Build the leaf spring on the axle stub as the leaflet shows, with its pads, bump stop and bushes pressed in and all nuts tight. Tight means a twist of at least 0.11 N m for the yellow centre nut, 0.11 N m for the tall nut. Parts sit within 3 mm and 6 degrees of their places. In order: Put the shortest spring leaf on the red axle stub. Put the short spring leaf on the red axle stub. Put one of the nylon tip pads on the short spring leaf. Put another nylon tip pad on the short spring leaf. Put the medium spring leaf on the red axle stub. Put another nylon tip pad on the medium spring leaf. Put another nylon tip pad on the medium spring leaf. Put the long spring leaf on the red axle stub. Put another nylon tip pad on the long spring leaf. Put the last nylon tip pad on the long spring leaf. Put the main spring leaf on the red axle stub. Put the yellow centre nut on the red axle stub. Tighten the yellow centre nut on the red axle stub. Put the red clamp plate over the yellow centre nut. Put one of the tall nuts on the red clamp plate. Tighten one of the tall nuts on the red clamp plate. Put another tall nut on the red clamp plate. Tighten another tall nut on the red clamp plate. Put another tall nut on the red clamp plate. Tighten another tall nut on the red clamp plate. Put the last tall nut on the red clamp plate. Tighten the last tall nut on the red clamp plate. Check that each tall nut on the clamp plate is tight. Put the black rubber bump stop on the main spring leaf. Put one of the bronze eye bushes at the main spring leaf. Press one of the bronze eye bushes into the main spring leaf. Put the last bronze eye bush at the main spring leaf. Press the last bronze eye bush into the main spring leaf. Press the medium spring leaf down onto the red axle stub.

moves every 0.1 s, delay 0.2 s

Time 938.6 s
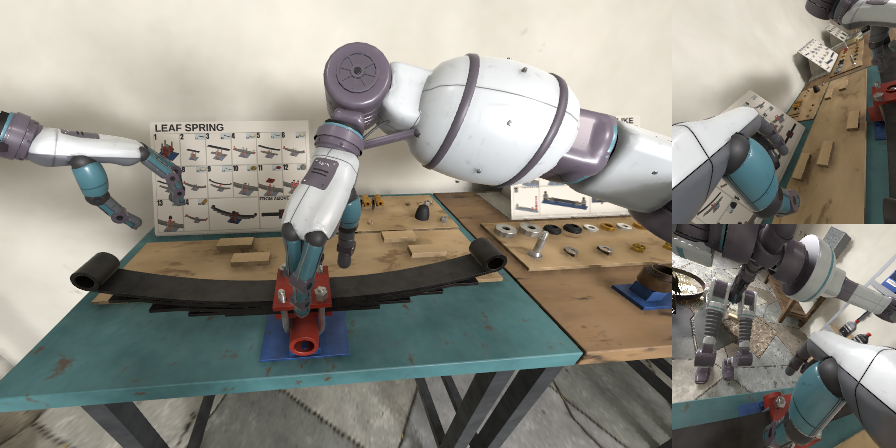C531 R492560316500600500448500415053t522508653i522609655m508554593e606530315 L412553356519597518431526432057t521481653i530403655m506404655e329521232 E496531

R499502501499503500500t502509484i503491484
R498502502499503501500t502506489i503491489
R499502502499504501500t500507494i501491495
R499503501499504501500t500509498i501490499
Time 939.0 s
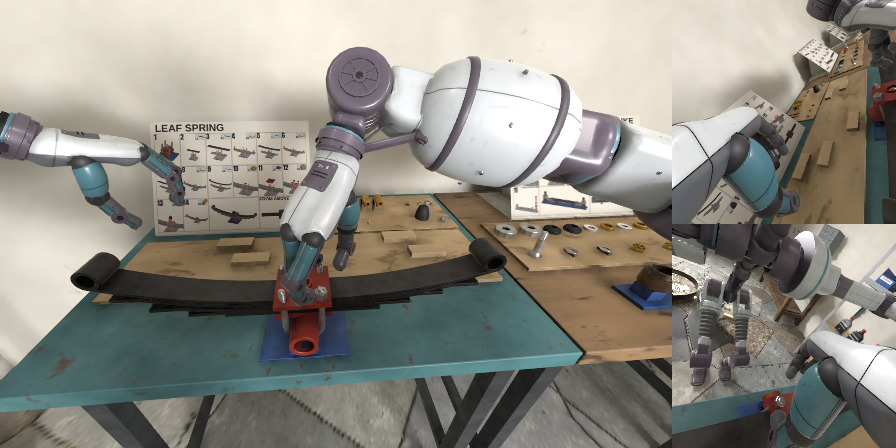C531 R491561316500600498444498417032t524521639i524594640m508554593e607530315 L412553356519597518431526432057t521481653i530403655m506404655e329521232 E496531

R499504501499505501500t500509499i501490500
R498504501499505501500i501495500
R498503501499504501500t500505500i500496500
R498503501499504501500t500502500i500499500
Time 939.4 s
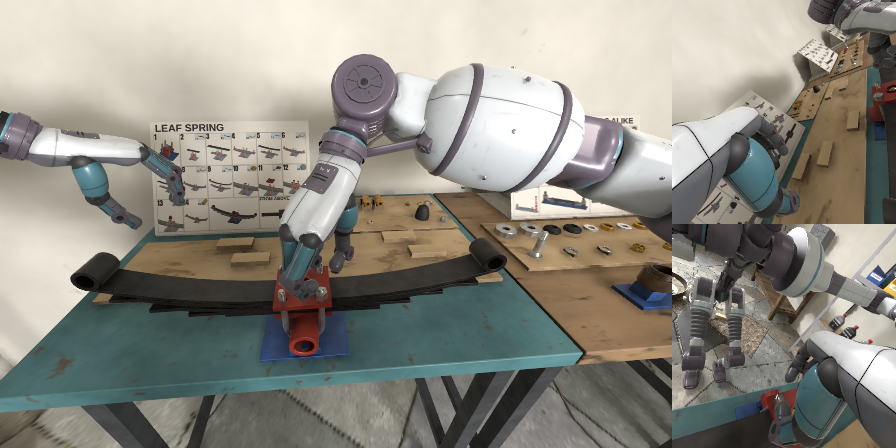C531 R491562317498600497439496421017t524531633i526582635m508554593e609531314 L412553356519596518431526432057t521481653i530403655m506404655e329521232 E496531

R499504501499504501500t500500499i501494498m500500498
R500504501499504501500t500498500i500499500m500501500
R499504501499504501500t500501500
Rt500502500i500499500m500500501
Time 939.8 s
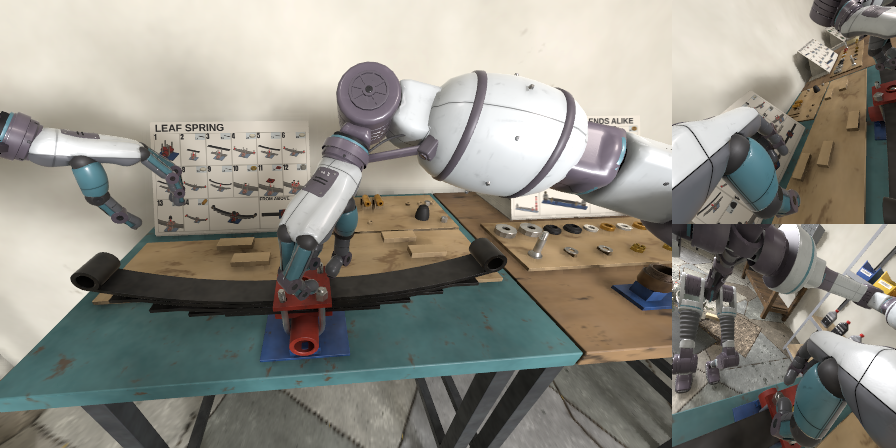C531 R490564317497600495434494425010t524535633i526578635m509554592e610532314 L412553356519596518431526432057t521481653i530403655m506404655e329521232 E496531

R500501500500501501500t501508497i501493497m500500497
Rt500501500i500501500m500499500
Rt500501500i500501500m500500501
Rt499499502i499504502
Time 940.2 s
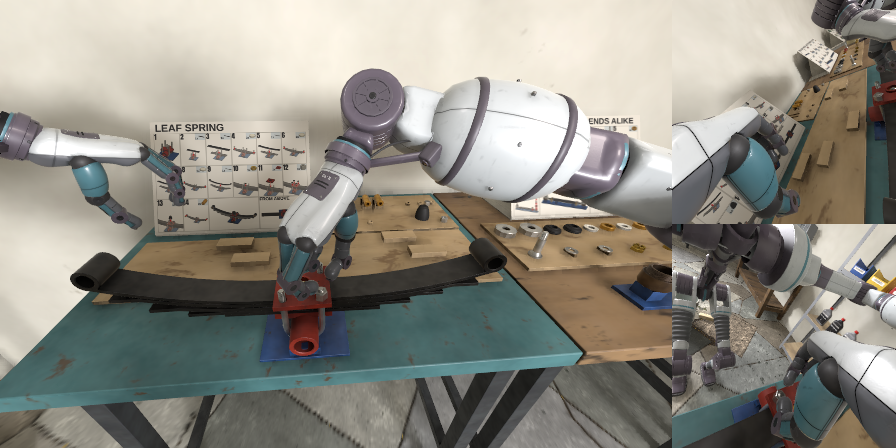C531 R490565318496600495432493427007t524537632i527575634m509554592e611534313 L412553356519597518431526432057t521481653i530403655m506404655e329521232 E496531

hold
hold
R499501500i500501500
R499503500
R499506500
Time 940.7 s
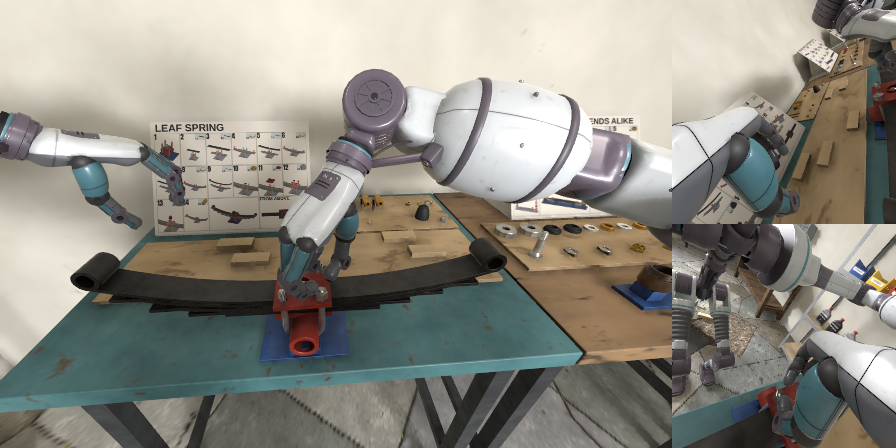C531 R490565318495600495432493427007t524538634i526578635m509554593e612534313 L412553356519597518431526432057t521481653i530403655m506404655e329521232 E496531

R500507500
R500507500e501499499
R500505500
R500503499
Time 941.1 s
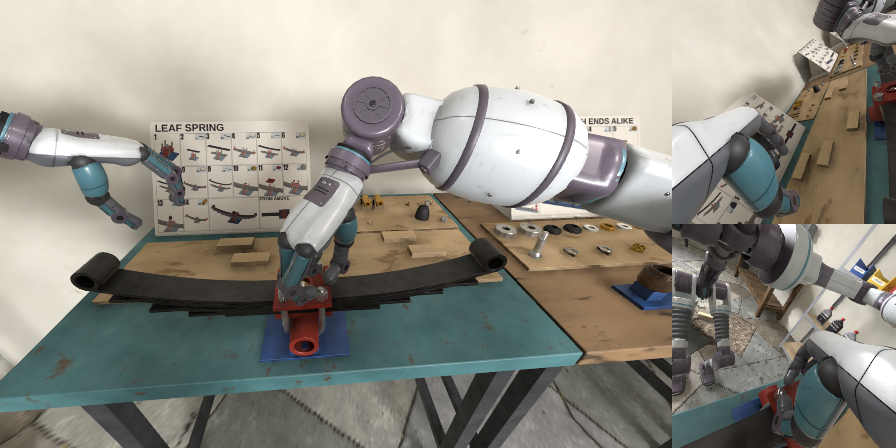C531 R489567318495600495432493427007t524538634i526578635m509554593e612535313 L412553356519597518431526432057t521481653i530403655m506404655e329521232 E496531

R500503499
hold
hold
hold
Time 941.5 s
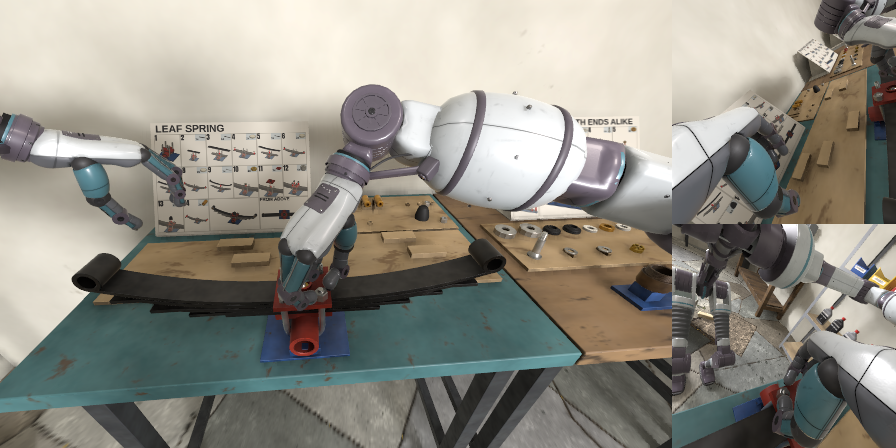C531 R489569317495600495432493427007t524538634i526578635m509554593e612535313 L412553356519597518431526432057t521481653i530403655m506404655e329522232 E496531

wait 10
Rt500502500i500499500
Rt500505500i500495500
hold
Rt500499500i500495500
Ri501495500
Rt501502499i501498499
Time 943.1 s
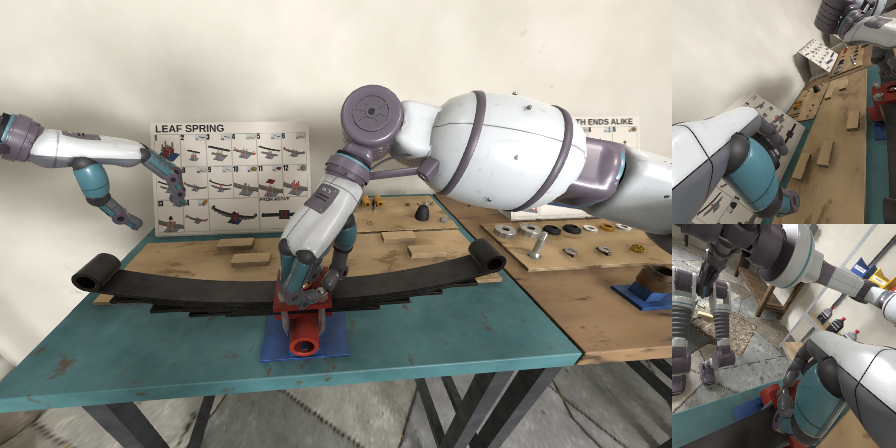C531 R489569318495600495432493427003t524541634i527575636m509554593e612535313 L412553356519597518431526432057t521481653i530403655m506404655e329522232 E496531

Rt501504498i501497498m500500498
Rt501506498i501497498m500500497
Rm500500497
Rm500500498
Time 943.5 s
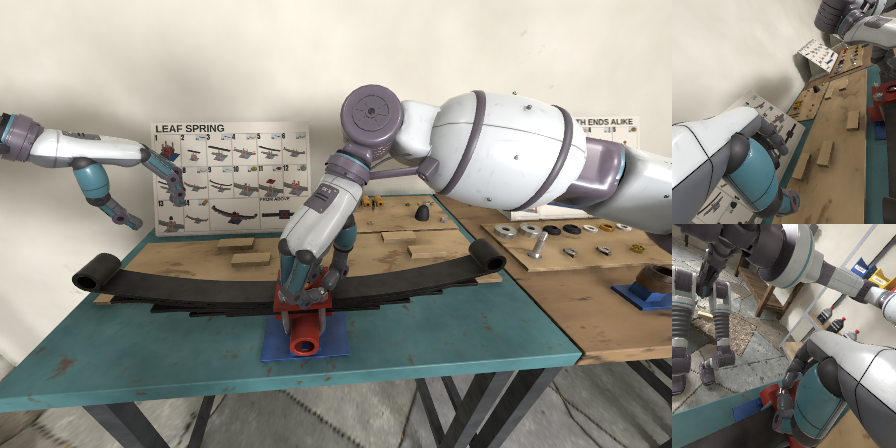C531 R489569317495600495432493427002t524540634i527572635m509554593e612535313 L412553356519596518431526432057t521481653i530403655m506404655e329522232 E496531

Ri500495498m500500498
Rt500505498m500500498
hold
Rt501507497i501494497m500500498
hold
R500501500500501500500t501508497i501492497m500500498
R500501501500506500500
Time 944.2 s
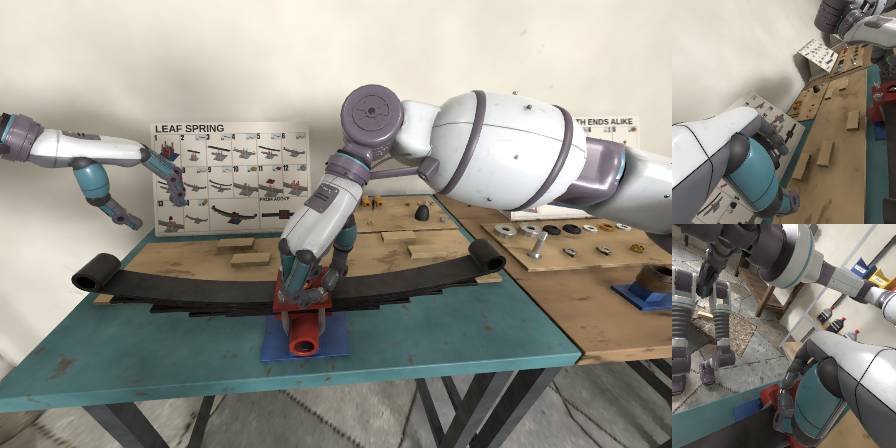C531 R489569317495600495432493427002t524541633i527573635m509555587e612535313 L412553356519597518431526432057t521481653i530403655m506404655e329522232 E496531

R500501501500512500500t502509496i502491496
R501501501500516500500
R501501501500517500500t502510496i502490495m500500499
R501500501500517500500e517493488
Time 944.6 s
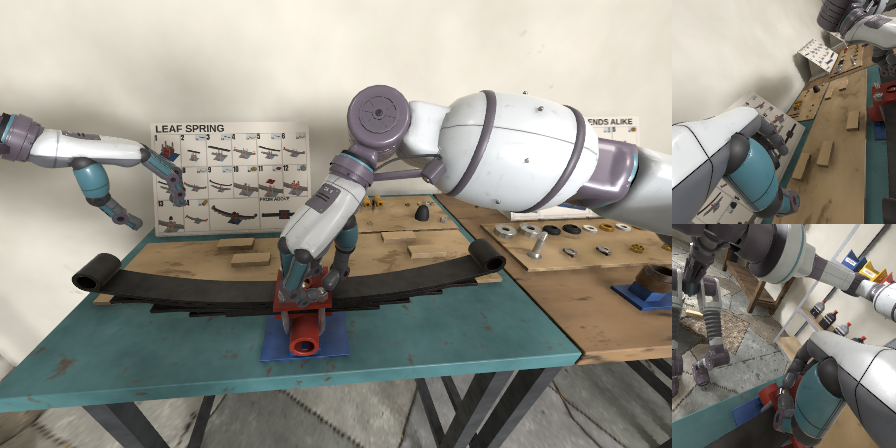C531 R489569318495600495424493436002t523541633i527573636m509555586e614535311 L412553356519596518431526432057t521481653i530403655m506404655e329522232 E496531

R501500501500517501500t503511495m500500498
R501500501500517501500t504512495i502488494
R502501501500517500500
R501501501501518500500t505513494i502487493m500500499e515491488
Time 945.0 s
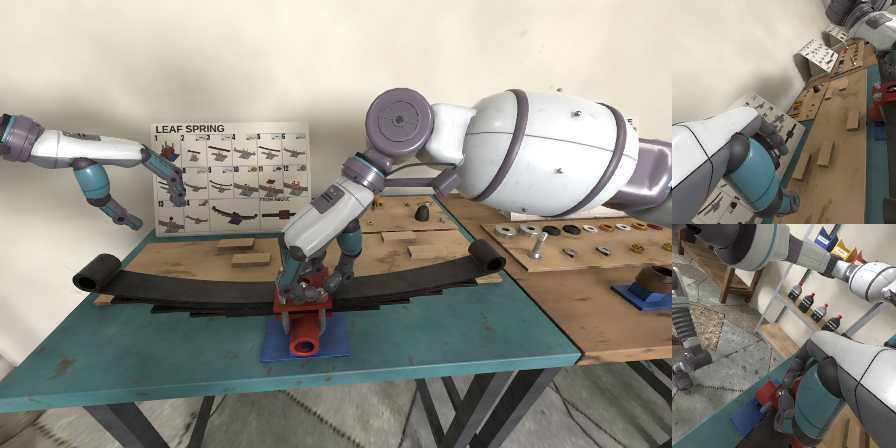C531 R489569318494600496411493456002t522541634i527573636m509555584e620533307 L412554356519596518431526432057t521481653i530403655m506404655e329522232 E496531

R501501500501517501500
R501502500500511501500t505515493i502487493m500500498
hold
Rt506516492i502486493
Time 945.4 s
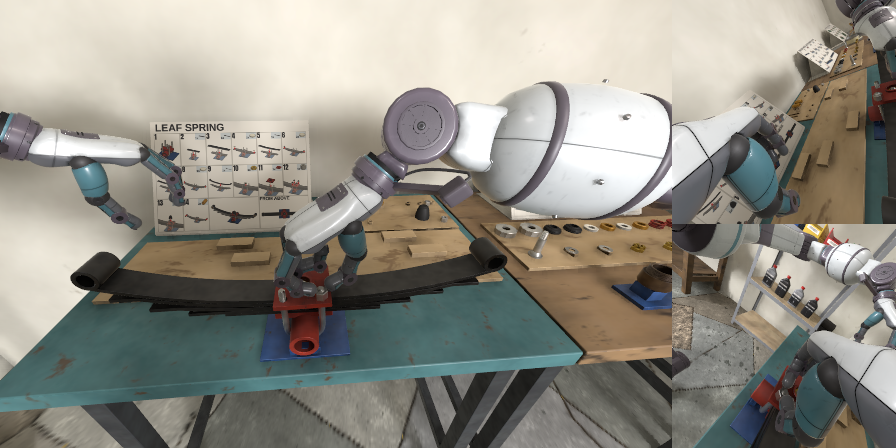C531 R489568318493600498403493478002t521540634i527573636m509555583e626529302 L412553356519596518431526432057t521481653i530403655m506404655e329521232 E496531

hold
Rt506517491i503485492m500501499
hold
Rt506518491m500501498
Rt506519490i502484491
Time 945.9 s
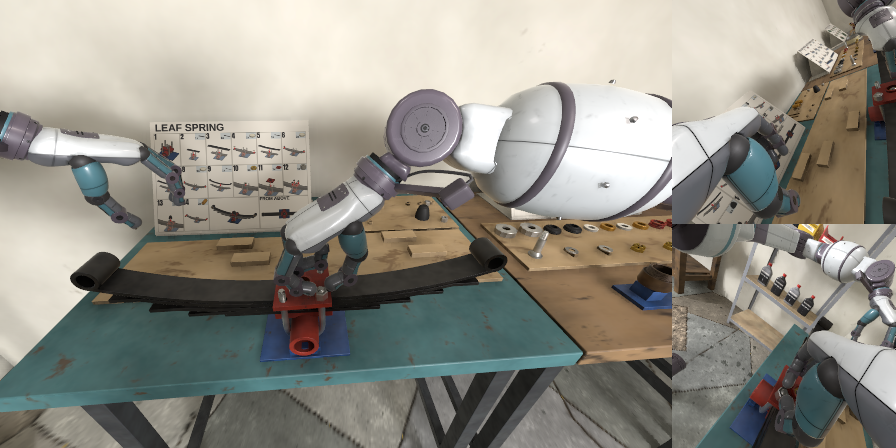C531 R489568318493600498402493479002t521540634i527572635m509555581e627529302 L412553356519596518431526432057t521481653i530403655m506404655e329521232 E496531

hold
hold
hold
hold
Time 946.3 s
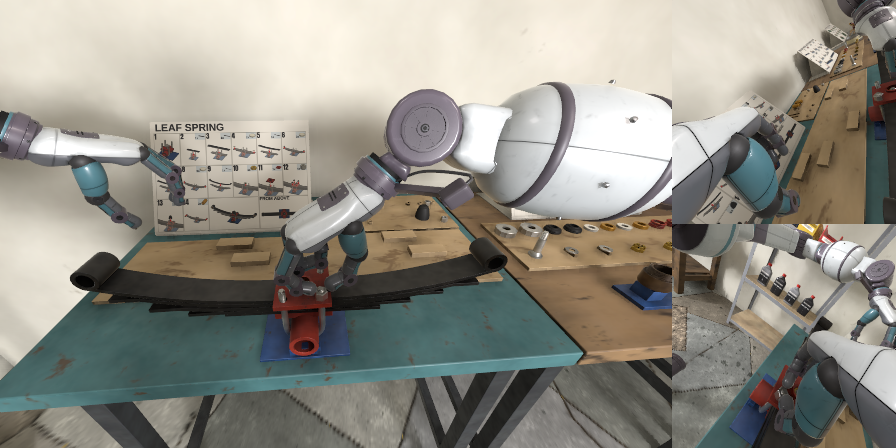C531 R489568318493600498402493479003t522541634i527572635m509556580e627529302 L412553356519597518431526432057t521481653i530403655m506404655e329521232 E496531

hold
hold
Rt506520489m500500499
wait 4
Rt506519490i503485492
Rt503510496i501492497
Rt500499500i500499500
Ri500501500
Rt500499500
Rt500498500i500502500
Rt500498500i499502500
Rt500496500i499504500
hold
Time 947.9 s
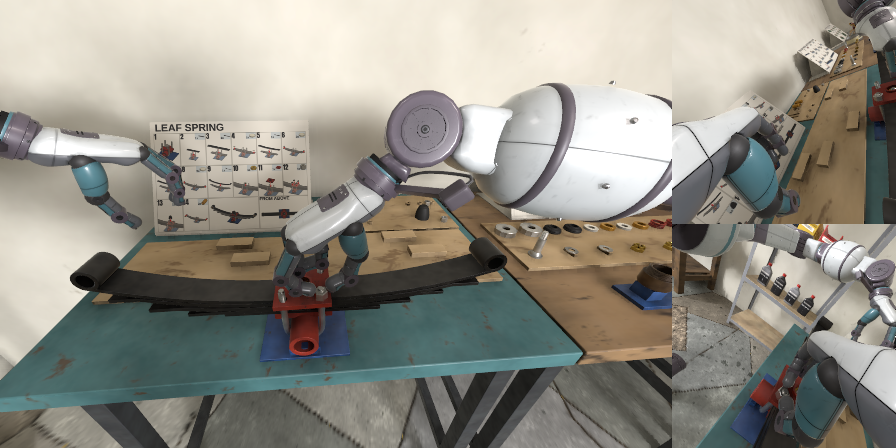C531 R489568318493600498402493479005t521539634i527574635m509556579e627529302 L412553356519597518431526432057t521481653i530403655m506404655e329521232 E496531

Rt501499500i500503500m500500501
Rt502501500i500501500m500499507
Rt502502499m500500507
Rm500500507
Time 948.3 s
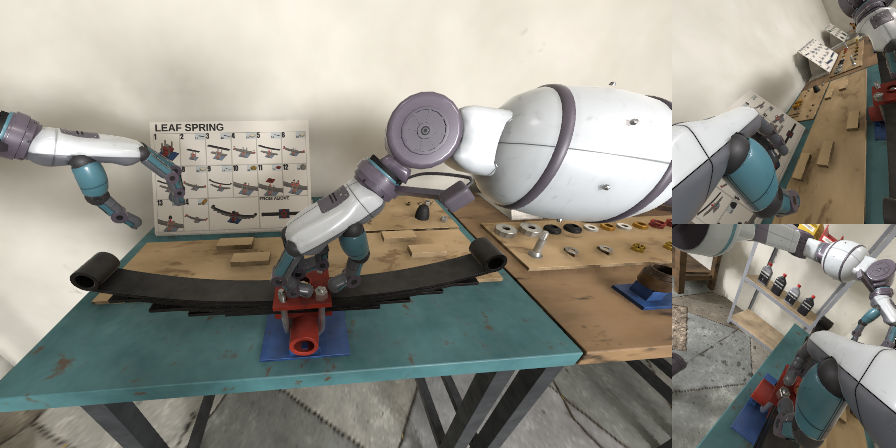C531 R490569318493600498402493479010t522536634i526578635m509556579e627529301 L412553356519597518431526432057t521481653i530403655m506404655e329521232 E496531

R500500500500496500500m500500507
R500500500500489500500t501501500m500499506
R500501500500484500500m500499505e489504509
R499501500500483499500
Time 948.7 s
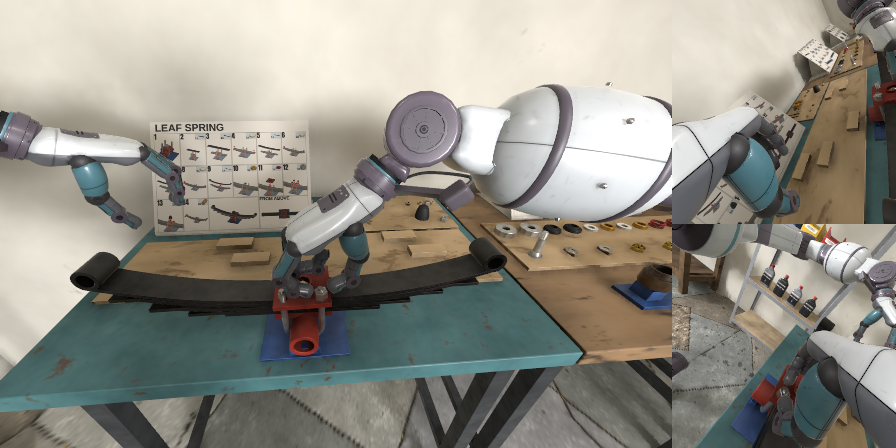C531 R490569318493600498403493475008t523538633i526578635m509555589e626529302 L412553356519597518431526432057t521481653i530403655m506404655e329521232 E496531

R498501499500483499500
R499501500500483500500
R499500500500483500500
R500501500499483499500
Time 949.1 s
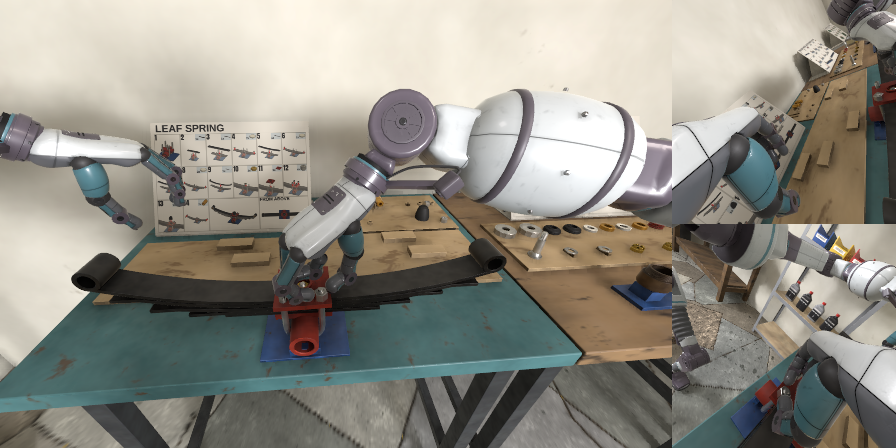C531 R489569318494600497413493452007t524538633i526578635m509554593e621532306 L412553356519597518431526432057t521481653i530403655m506404655e329521232 E496531

R499501500499482499500e482502512
R499500500500482499500
R498500499500487499500
R499502499
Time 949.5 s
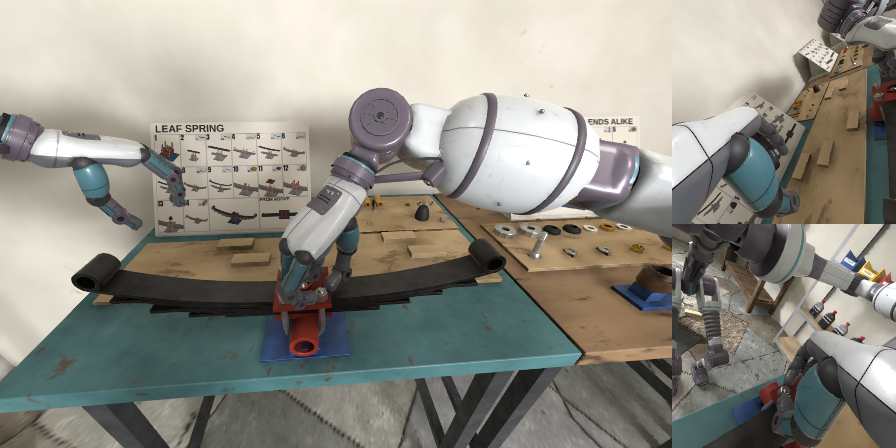C531 R489570318495600495428493431007t524538633i526578635m509554593e615536311 L412554356519597518431526432057t521481653i530403655m506404655e329522232 E496531

hold
hold
R500500500
hold
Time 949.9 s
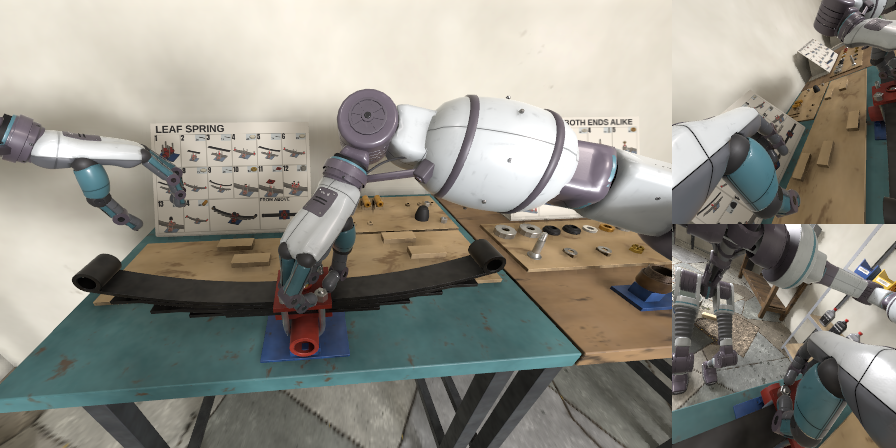C531 R489570318496600494434493426007t524538633i526578635m509554593e611536313 L412554356519597518431526432057t521481653i530403655m506404655e329522232 E496531

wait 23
Rt500504500i500496500
Ri500495500
Rt500499500
Ri501495500
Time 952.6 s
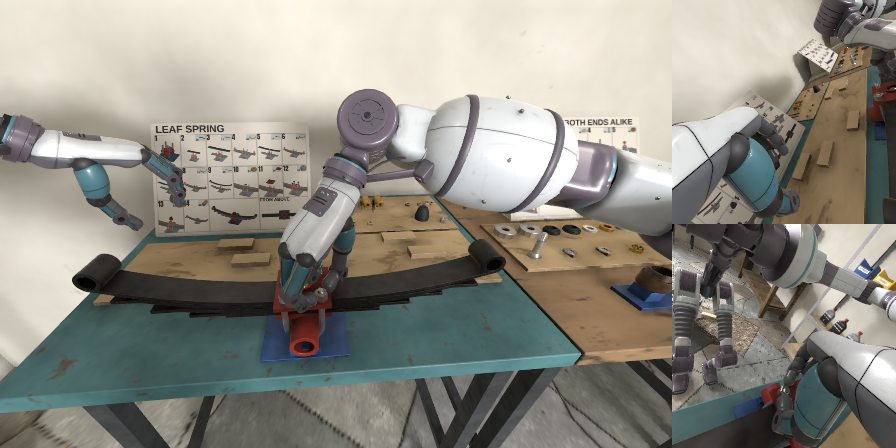C531 R489570318496600494433493426005t524540633i526576635m509554593e611536313 L412554356519597518431526432057t521481653i530403655m506404655e329522232 E496531

Rt501504498i501496498m500500499
Rt501512495i502491495m500500496
Rt502518492i503486491
Rt502517492i503486492m500500496
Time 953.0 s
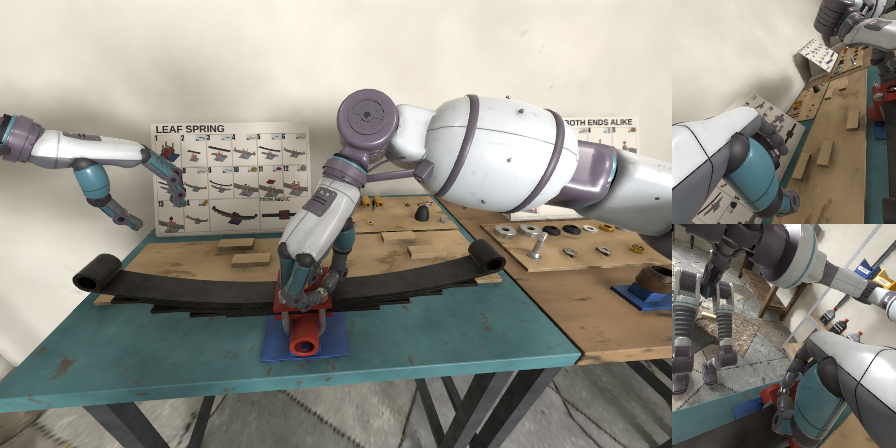C531 R489570318496600494433493426003t524539633i527573635m509554592e611536314 L412554356519596518431526432057t521481653i530403655m506404655e329522232 E496531

R500500500t502518492i503484491m500500496
Rm500500496
Rm500500496
Rm500500496
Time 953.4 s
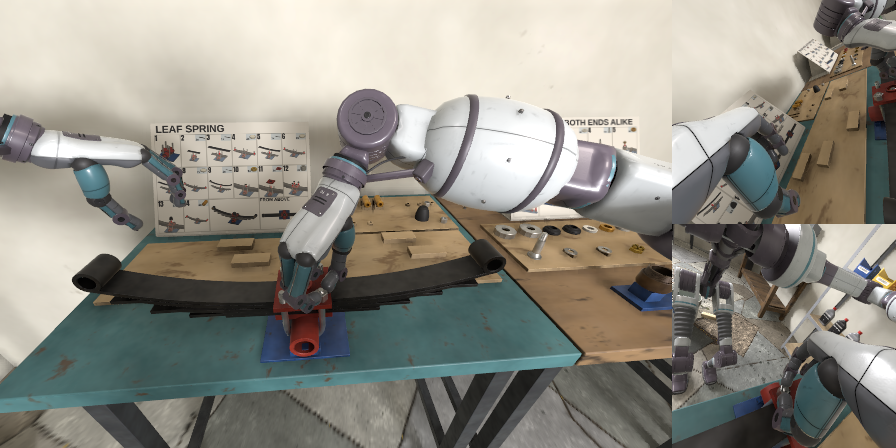C531 R489570318496600494433493426001t525541633i531572635m509554587e611536313 L412554356519597518431526432057t521481653i530403655m506404655e329522232 E496531

hold
Rm500500496
hold
hold
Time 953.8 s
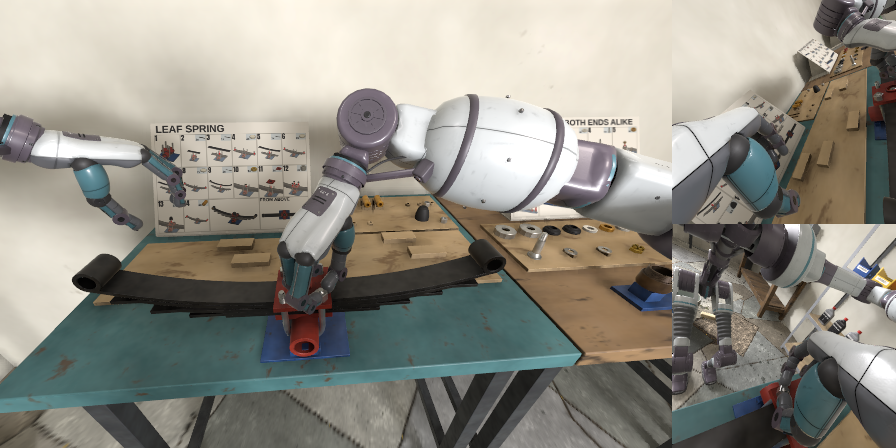C531 R489570318496600494433493426001t525541633i532572635m509554582e611536313 L412554356519597518431526432057t521481653i530403655m506404655e329522232 E496531

Rt502518491m500502498
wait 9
Rt502514494i498487493
Rt501505498i499496498
Rt500499500i501500500
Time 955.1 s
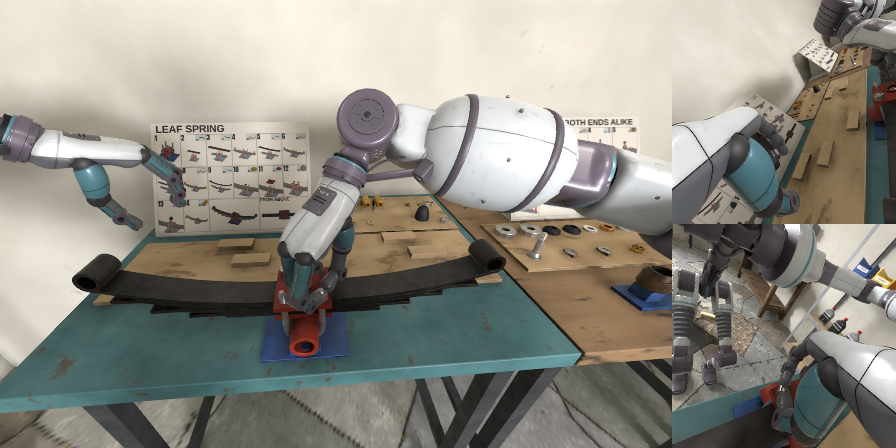C531 R489570318496600494433493426002t525541633i532572635m509556578e611536313 L412554356519597518431526432057t521481653i530403655m506404655e329522232 E496531

Ri501501500
Rt500499500i501501500
Rt500499500
Rt500497500i500504500m500500502
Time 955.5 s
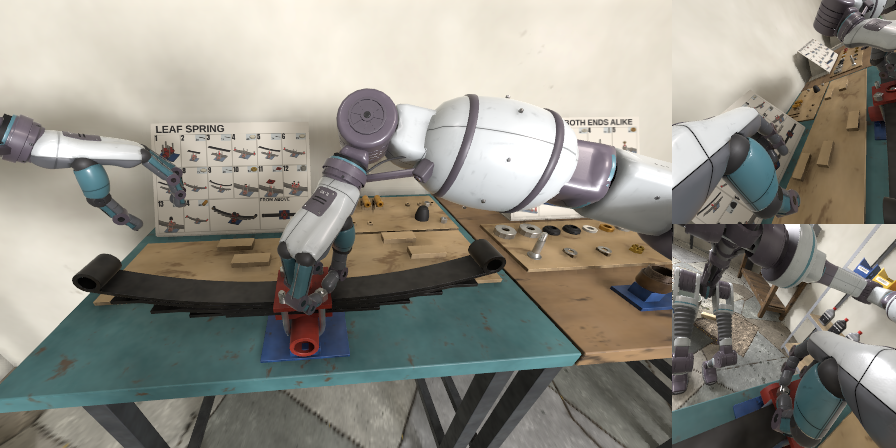C531 R489570318496600494433493426005t525539633i532574636m509556578e611536313 L412554356519597518431526432057t521481653i530403655m506404655e329522232 E496531

Rt500494500i498507500m500499505
Ri496507500m500500507
Rt499498500i495504500m500500507
Rt499501500i497501500m500500507
R500499500i497499500m500499506
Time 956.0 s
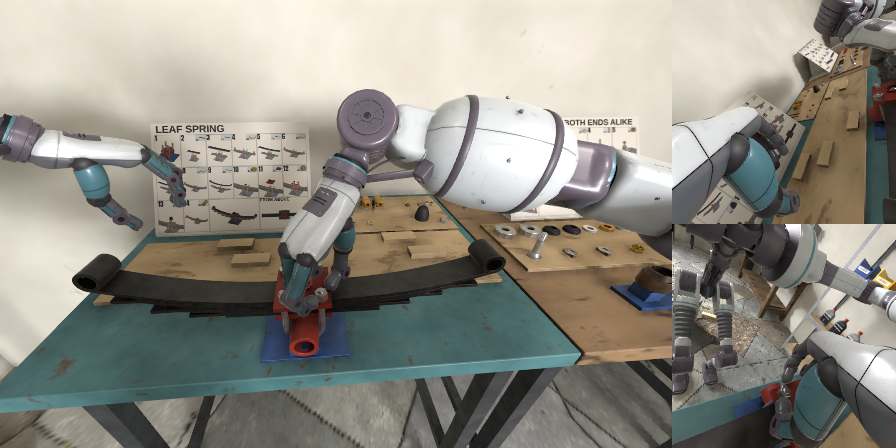C531 R489570318496600494433493426014t525534633i530581636m509556584e611536313 L412554356519597518431526432057t521481653i530403655m506404655e329522232 E496531

R500498500m500499505
R500494499
R500490499
R500485499502504499500m500500501
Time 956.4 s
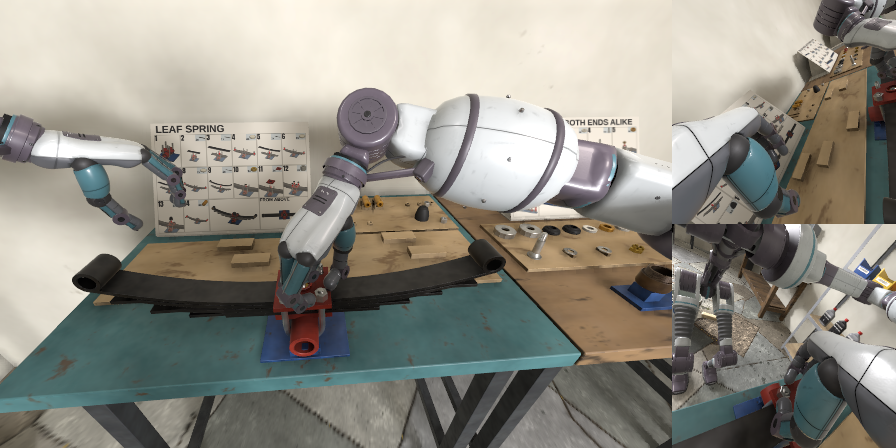C531 R489570318496600494433493426012t524535633i526581636m509555592e611536313 L412554356519597518431526432057t521481653i530403655m506404655e329522232 E496531

R500483499503508498500e505482496
R502481498503513497500
R504483498503516496500
R503489499502511498500
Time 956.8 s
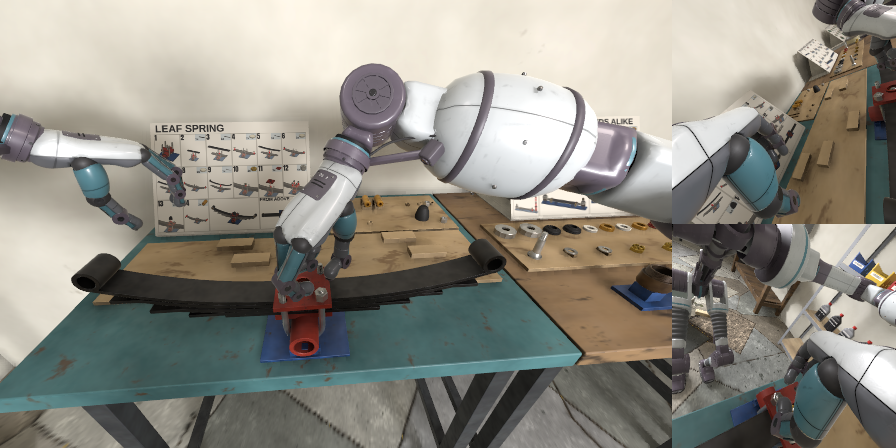C531 R489563317498600498428497431011t524535633i526581636m509555593e612531313 L412553356519597518431526432057t521481653i530403655m506404655e329521232 E496531

hold
hold
hold
hold
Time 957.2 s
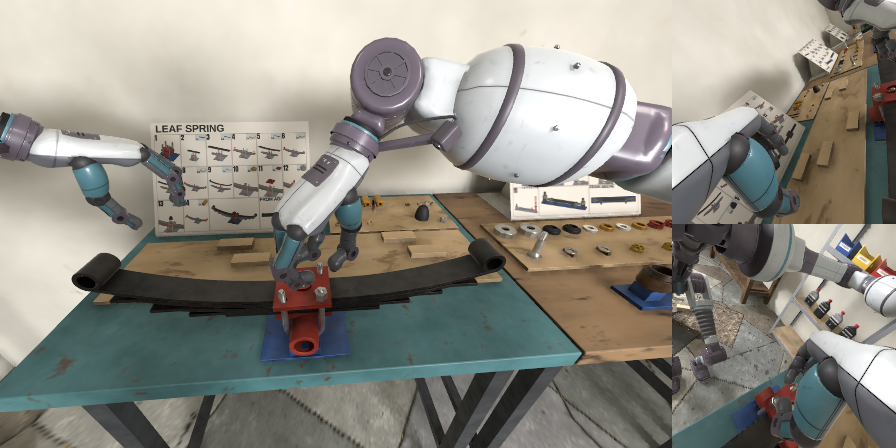C531 R490559317500600500419500441011t524535633i526581636m509555593e615526310 L412553356519597518431526432057t521481653i530403655m506404655e329521232 E496531

hold
Rt500499501i500502502m500500501
Rt500492510i500512512m499501514
R500500500t500476519i502530519m498512538
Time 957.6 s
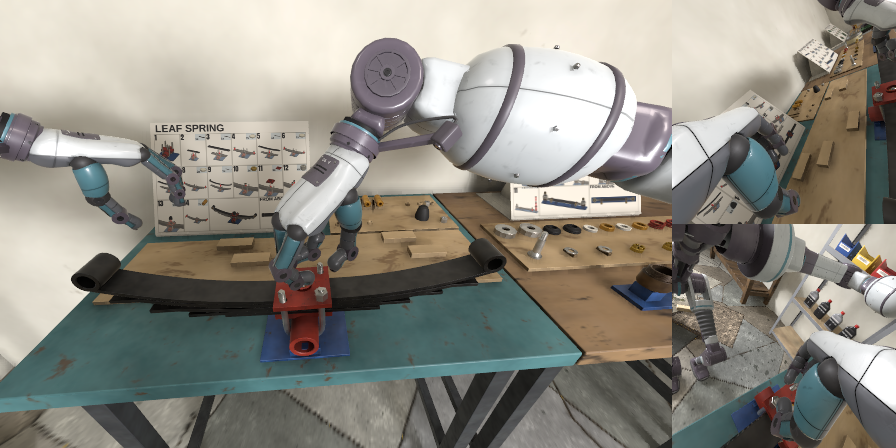C531 R490559317500600500419500441012t524535634i526581636m509555593e615526310 L412553356519596518431526432057t521481653i530403655m506404655e329521232 E496531

Rt501464518i503541515m499546556
Rt500464509i506534505m501571545
Rt498474501i507518499m502562522
Rt497487498m502530502
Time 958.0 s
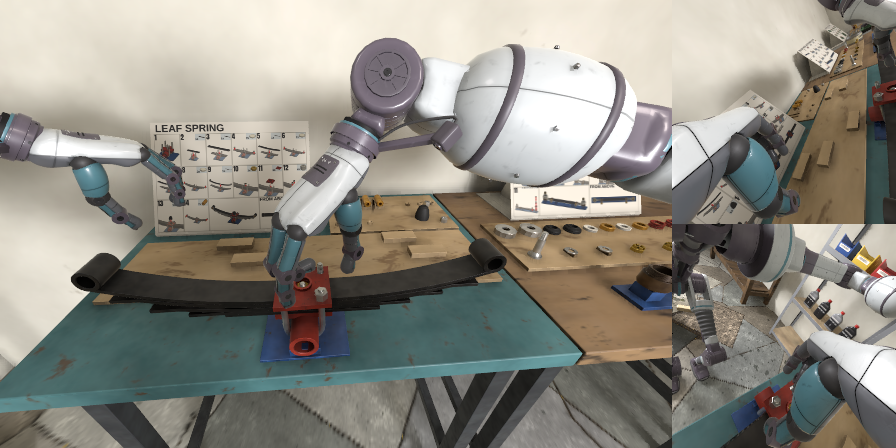C531 R490559317500600500420500441073t525506654i528619656m507580644e615526310 L412553356519597518431526432057t521481653i530403655m506404655e329521232 E496531

Rt497494498m501511499
hold
hold
R500500500500515500500t500506501i500495501m500496500
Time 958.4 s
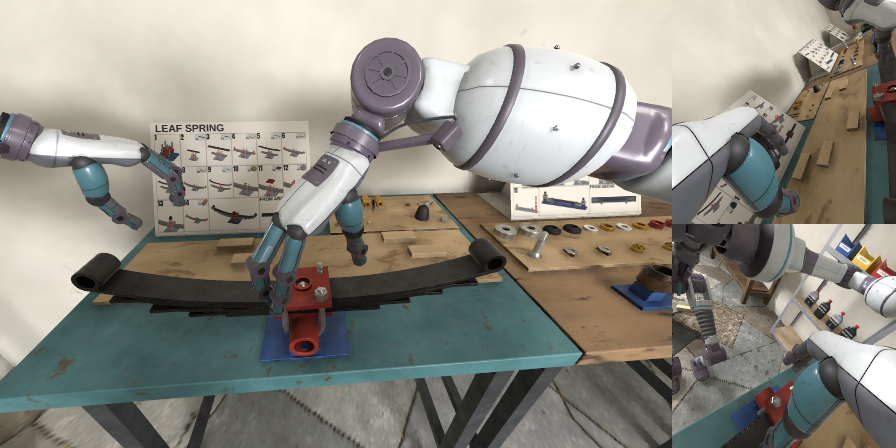C531 R490559317500600500420500441119t522487652i534629654m509628654e615526310 L412553356519597518431526432057t521481653i530403655m506404655e329521232 E496531

R500501500500530500500t500510502i500491501m500492500e523487482
R501501500500536500500t500513501i500489500m500489500 Le500500500
R501501499500537501500t500512500i500490500m500489500
R501499500501537501500t500511500i500490500m500489500
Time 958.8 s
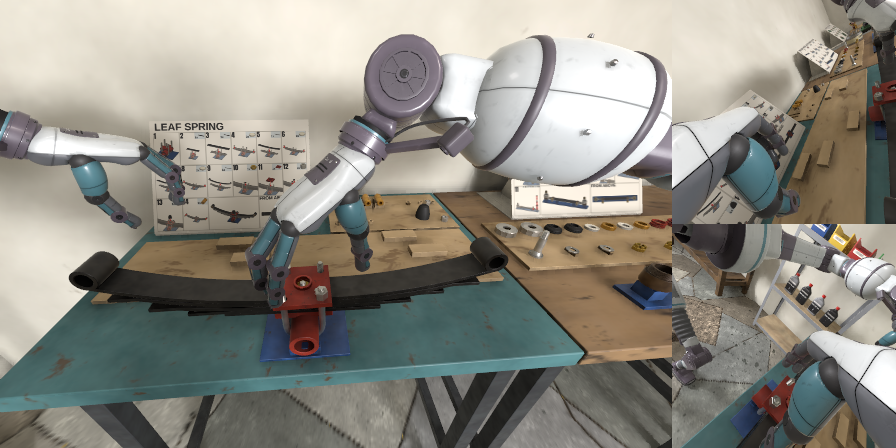C531 R490559317501600499407501465108t521494653i534622655m509624654e619522306 L412552356519597518431526432057t521481653i530403655m506404655e329521231 E496531

R501503499501537501500t500510500i500490500m500489500
R500502500501536501500t500511500i500489500m500489500
R500501500501536501500t500511500i500489500m500489500
R500500500501537500500t500511500i500489500m500489500e499475493
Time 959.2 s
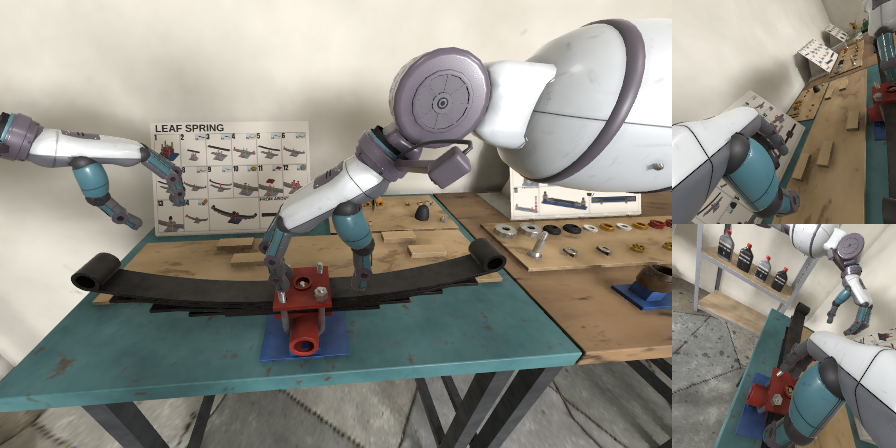C531 R490560317501600499402501517081t521508653i534609655m509610654e627515298 L412553356519596518431526432057t521481653i530403655m506404655e329521232 E496531

R499500499501537500500t500510500i500489500m500489500
R499501499501537500500t500509500i500489500m500489500
R500501500501537500500t500509500i500489500m500489500e481489513
R501501501501536500500t500509500i500489500m500489500
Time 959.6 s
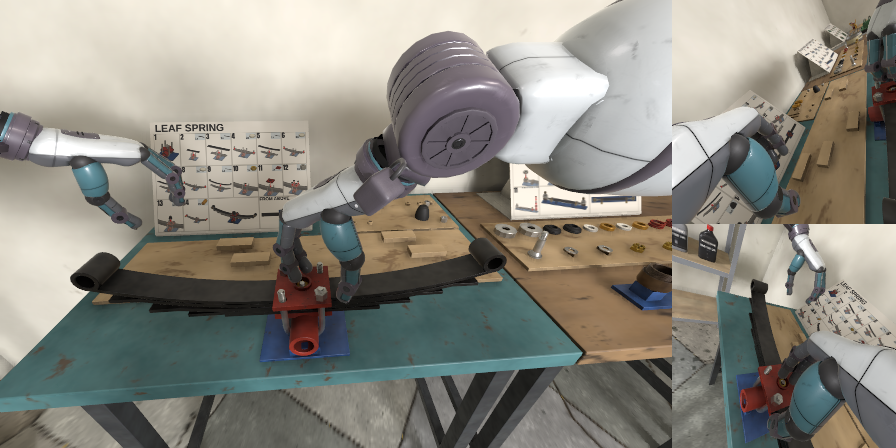C531 R490561317500600499424501565054t521521653i534595655m509596654e627506296 L412553356519597518431526432057t521481653i530403655m506404655e329521232 E496531

R500502501501536500500t500509500i500490500m500489500
R499502500501537499500t500509500i500495500m500495500e461468514
R499500499501537499500t500503500i500496500m500496500e456463512
R499500499501537498500t500504500
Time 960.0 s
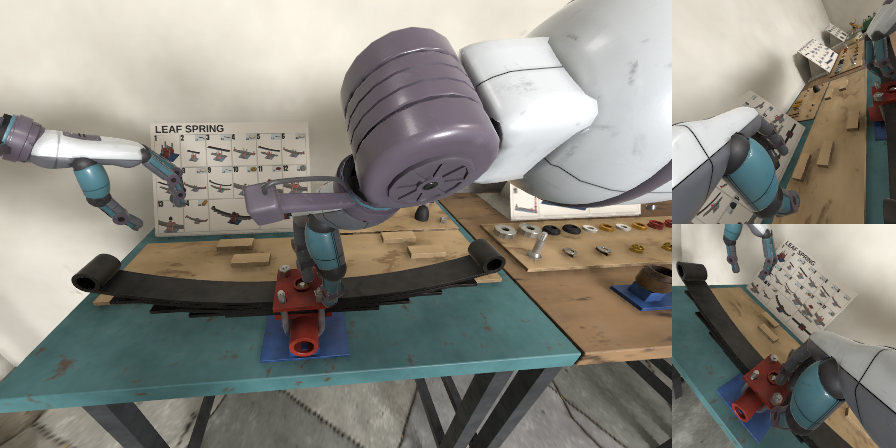C531 R490562317499600499467501594030t521531653i534582655m509582655e618501301 L412554356519597518431526432057t521481653i530403655m506404655e328521232 E496531

R500500500501537498500t500501500e453474513
R500502501500537499500t500508498i499496499m500496499
R500501501500537499500t500501500i500499500m500499500e455481510
R499500500500537498500i500501500
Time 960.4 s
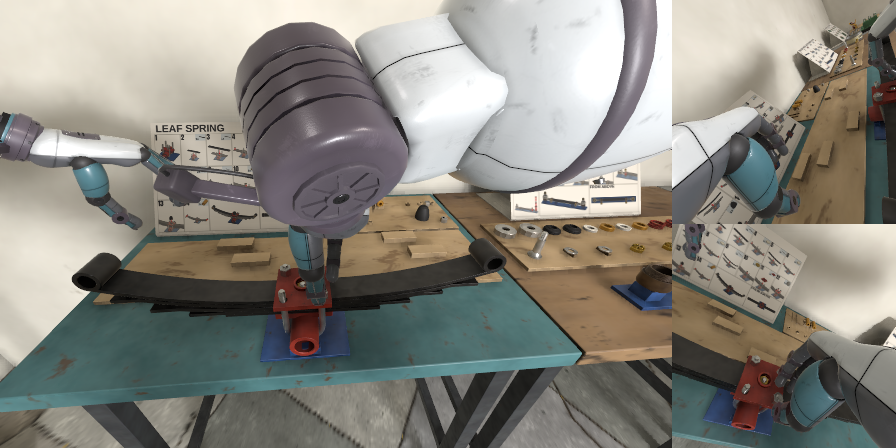C531 R491562317499600500520501598023t522535653i534579655m509580654e601488306 L412553356519597518431526432057t521481653i530403655m506404655e329521232 E496531

R499501499500534498500t500498501
R499501500500522498500m500501500
hold
hold
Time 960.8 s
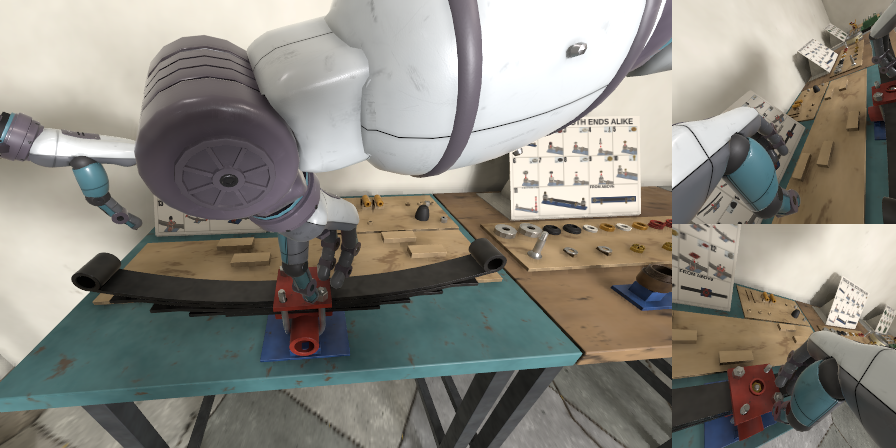C531 R490562317499600500564501577021t521537653i534579654m509578654e585483310 L412553356519597518431526432057t521481653i530403655m506404655e329521232 E496531

hold
R500502499t500501500i500499500m500499500
R500505499t500504499
R500507500t500501500
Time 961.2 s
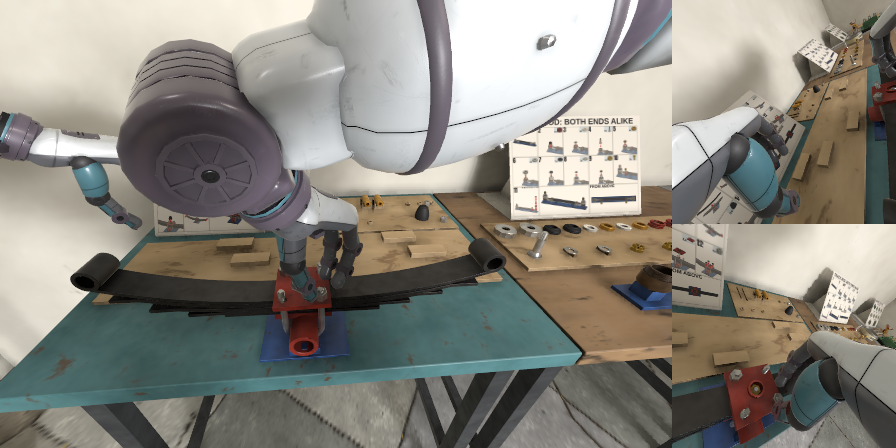C531 R490562317500600500566500575021t521537653i534579655m509579654e582483311 L412553356519597518431526432057t521481653i530403655m506404655e329521232 E496531

R501507500i500499500e499500500
R501505499
R500503499
hold
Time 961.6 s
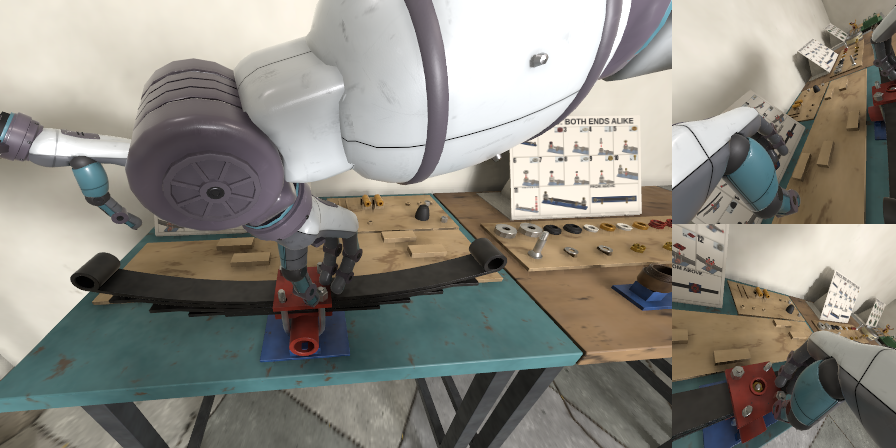C531 R491565317500600500566500575019t521538653i534578655m509578654e581483311 L412553356519597518431526432057t521481653i530403655m506404655e329521232 E496531

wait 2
Rt500504500i500497500m500497500
Rt500505500i500495500m500495500
Rt500505500
Rt500500499i500495500m500495500
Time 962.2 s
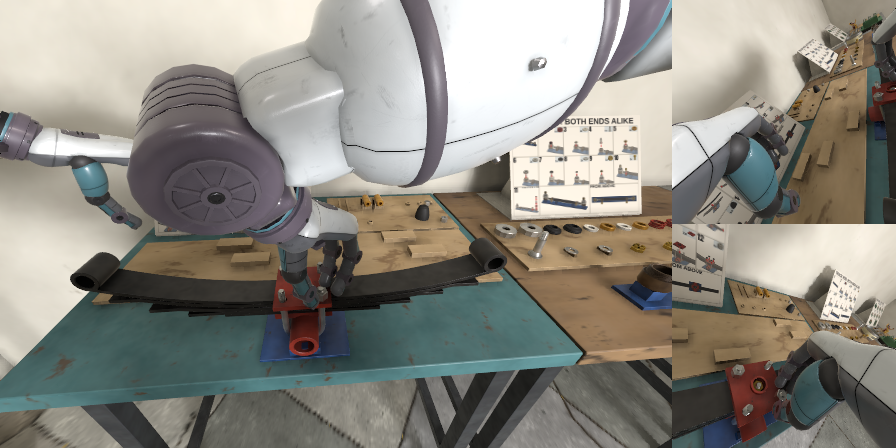C531 R491565317500600500566500575018t521539653i534577655m509578654e581483311 L412553356519597518431526432057t521481653i530403655m506404655e329521232 E496531

Ri500500499m500495500
Rm500495500
Ri500501500m500495500
R500500500t500499500i500501500m500495500
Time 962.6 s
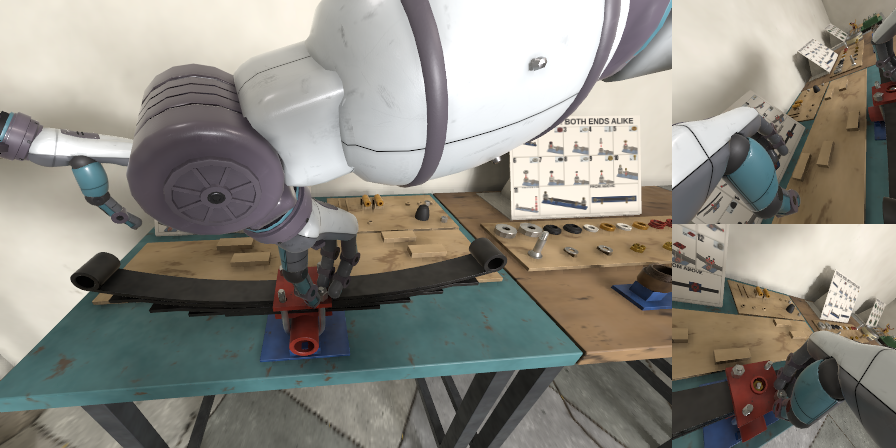C531 R491565317500600500566500575011t521540653i534573655m509571654e581483311 L412553356519597518431526432057t521481653i530403655m506404655e329521232 E496531

Rt500505499i499498500m500498499
Rt501514496i499494498m499495496
R499501500500505500500
R499501501500515500500
